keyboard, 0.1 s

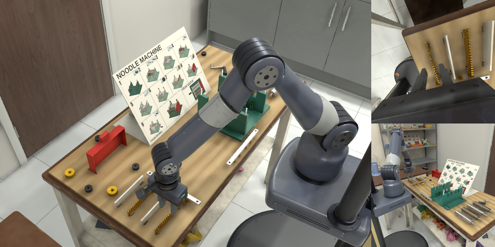R -42 960 644, 0 100 0, -82 0 58, 32. Base. Camera 1791, 1 69 73, 100 -1 0

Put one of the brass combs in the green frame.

> f8 w1
